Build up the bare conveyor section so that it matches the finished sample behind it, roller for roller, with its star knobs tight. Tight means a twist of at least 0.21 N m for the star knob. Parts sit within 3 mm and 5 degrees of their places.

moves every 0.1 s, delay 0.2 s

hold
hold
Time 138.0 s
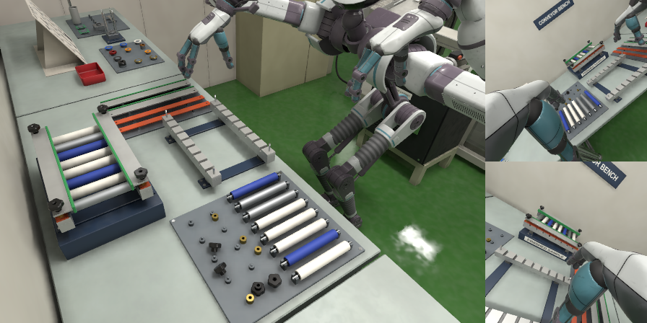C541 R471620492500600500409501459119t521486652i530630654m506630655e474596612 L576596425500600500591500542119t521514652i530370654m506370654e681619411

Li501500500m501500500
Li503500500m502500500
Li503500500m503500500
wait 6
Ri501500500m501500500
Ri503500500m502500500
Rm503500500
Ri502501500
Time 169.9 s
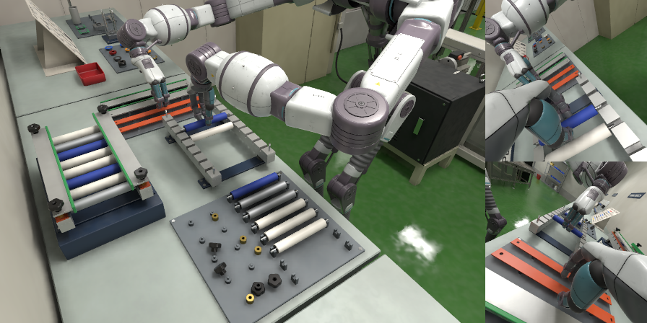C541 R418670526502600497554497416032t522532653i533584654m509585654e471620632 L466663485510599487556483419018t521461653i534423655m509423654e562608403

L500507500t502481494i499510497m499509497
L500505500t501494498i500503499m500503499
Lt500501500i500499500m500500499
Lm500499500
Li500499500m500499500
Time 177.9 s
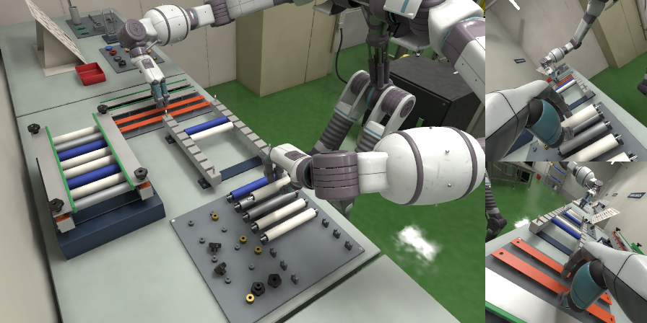C541 R418670526502600497554497416032t522532653i533584654m509585654e471620632 L521652400484595525554530421018t521462653i533424655m509423655e649602381

L470500547e472510500
L470500548e470510501
L471500548e468511502
L470498547e466510503
L471500547e465510504
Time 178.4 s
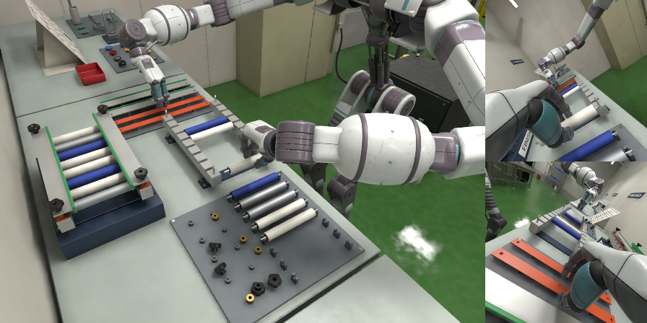C541 R418670526503600498554497416032t522532653i533584654m509585654e471620632 L506652425484595526553530421018t521462653i533424655m509423655e635606381

L471500548e463509505
L471500547e462507507
L471501547e461507508
L473503543e463507509
L477507537
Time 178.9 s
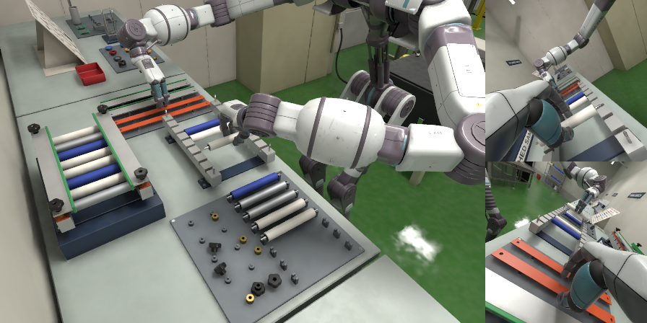C541 R418670526502600497554497416032t522532653i533584654m509585654e471620632 L490652449484595526553531421018t521462653i533424655m509423655e616611383

L484514525500500501500
L491519515
L497519506
L499513501
L500507499
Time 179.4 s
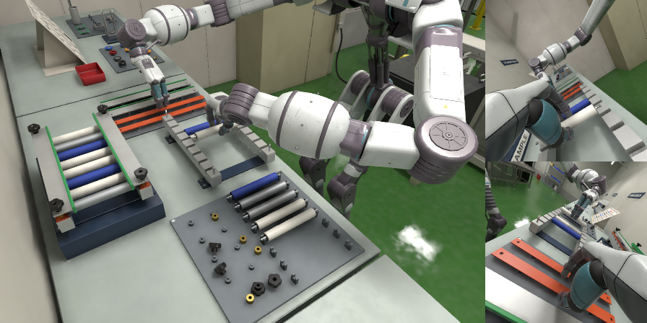C541 R418670527502600497554496416032t522532653i533584654m509585654e471620632 L479657465484595526553531421018t521462653i533424655m509423655e602615387

hold
hold
hold
hold
L500504500
L500507500500500499500
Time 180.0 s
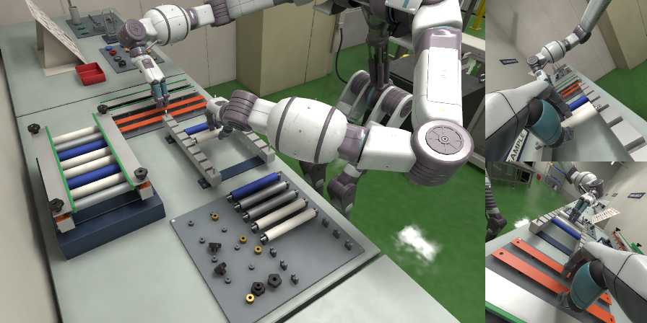C541 R418670526502600497554496416032t522532653i533584654m509585654e471620632 L479661465483595526553531421018t521462653i533424655m509423655e602617388

L500509500
L499509500
L499509500
L500507500501500500500t502481494i499510496m499509496e499501500
Lt500493499i500504499m500503499e500499500
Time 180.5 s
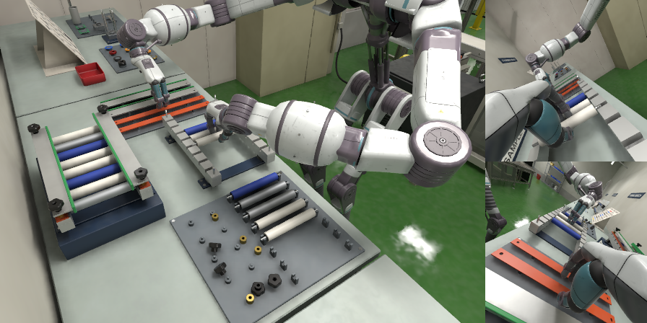C541 R418670526502600497554496416032t522532653i533584654m509585654e471620632 L479665465484595526553531421018t521462653i533424655m509423655e602619388

L500501500500500500500t500501500i500499500m500499500
hold
Li499499500m500499500
Lt500500499i500499500m500499500
Lt500502500i500497500m500497500
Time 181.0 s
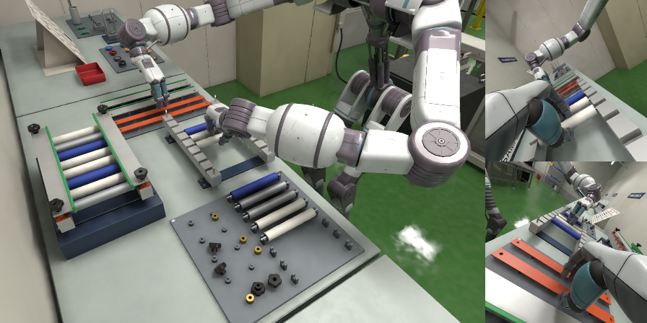C541 R418670526502600497554496416032t522532653i533584654m509585654e471620632 L479666466484595527553531421022t521464654i534422655m509422655e602619389

Lt500502500
hold
Lt501500500i500499500
hold
Lt500499500
hold
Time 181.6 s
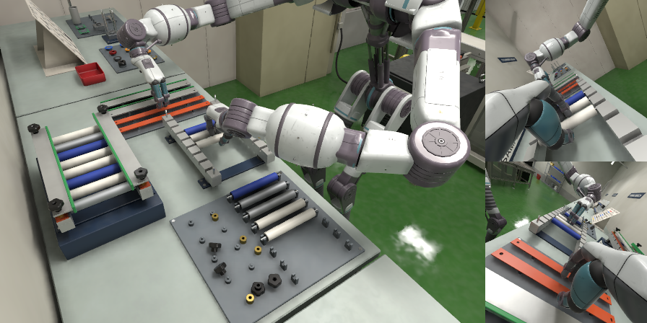C541 R418670526502600497554496416032t522532653i533584654m509585654e471620632 L479667466484595527553531421026t521465653i533419655m509419655e602619389

L500498499
L501485498
L504472494499500500500
L511471482495500497500
L520481469491500494500e513472487
L525490459489500493500e517470486
L527496456488500492500
